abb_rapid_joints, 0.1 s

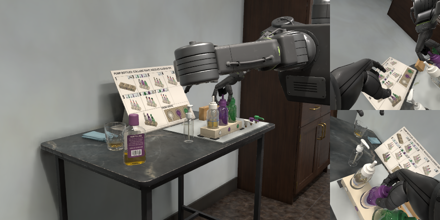R joints 110 35 -121 130 50 -59 91, 440 -58 137, -1 -1 -100, 94 33 -1, 26, tips 13 18 104, 20 58 105, 5 57 105, -9 36 47, -18 35 43. L joints 76 77 -90 134 10 -16 71, 474 140 222, 48 -43 -77, -57 52 -64, 25, tips 6 -21 104, 17 -79 105, 5 -37 53, -9 -36 47, -18 -35 42. Torso joints 653. Base. Camera -310 1153 397, 65 -73 -20, -75 -66 -1
T_ROB_R: MoveAbsJ [109.7,34.7,-121.0,129.6,49.8,-59.2,90.9], vmax, fine, tool0;
T_ROB_R: g_MoveTo 26.5;
T_ROB_R: Set_thumb [13.1,18.4,104.4];
T_ROB_R: Set_index [19.9,57.7,105.2];
T_ROB_R: Set_middle [4.7,57.3,104.9];
T_ROB_R: Set_ring [-8.5,35.7,47.3];
T_ROB_R: Set_little [-18.2,34.6,43.1];
T_ROB_L: MoveAbsJ [76.0,77.1,-89.8,134.1,9.7,-16.4,71.2], vmax, fine, tool0;
T_ROB_L: g_MoveTo 24.5;
T_ROB_L: Set_thumb [5.9,-20.8,104.1];
T_ROB_L: Set_index [17.4,-78.5,104.8];
T_ROB_L: Set_middle [5.0,-37.4,52.6];
T_ROB_L: Set_ring [-8.7,-36.0,47.1];
T_ROB_L: Set_little [-17.5,-35.0,42.4];
Set_torso [652.9];
Set_base [0.0,0.0,0.0];

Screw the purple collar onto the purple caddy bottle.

T_ROB_R: MoveAbsJ [111.1,23.5,-121.6,127.7,56.0,-76.6,121.4], vmax, fine, tool0;
T_ROB_R: g_MoveTo 11.5;
T_ROB_R: Set_thumb [16.0,36.4,100.5];
T_ROB_R: Set_index [18.9,48.7,103.2];
T_ROB_R: Set_middle [4.7,50.3,102.9];
T_ROB_R: Set_ring [-8.9,35.4,47.2];
T_ROB_R: Set_little [-17.7,33.9,43.8];
T_ROB_L: MoveAbsJ [76.2,77.1,-89.8,134.0,9.9,-16.3,71.1], vmax, fine, tool0;
T_ROB_L: g_MoveTo 24.6;
T_ROB_L: Set_thumb [6.0,-20.9,104.1];
T_ROB_L: Set_index [17.4,-78.4,104.8];
T_ROB_L: Set_middle [5.0,-37.4,52.5];
T_ROB_L: Set_ring [-9.0,-35.2,46.8];
T_ROB_L: Set_little [-17.9,-35.0,42.4];
Set_base [-0.1,0.1,0.0];
